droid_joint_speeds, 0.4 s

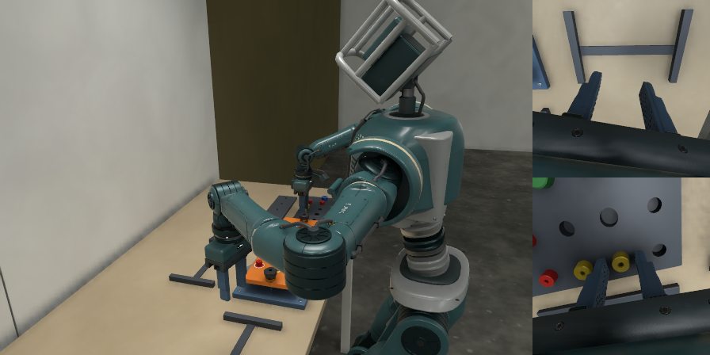R joints 74 67 -96 100 -100 71 -151, 427 -355 37, 0 1 -100, -11 99 1, 33. L joints 113 93 -114 131 -92 89 -148, 304 366 167, 0 0 -100, 12 99 0, 47. Torso joints 430. Base. Camera -129 1049 699, 42 -84 -34, -90 -44 -4

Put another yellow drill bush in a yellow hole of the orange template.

[-0.02, -0.01, -0.01, -0.01, -0.01, -0.02, 0.00, 0.70, 0.00, 0.00, 0.00, 0.00, 0.00, 0.00, 0.00, 0.58, 0.000, 0.000, 0.000, 0.000]
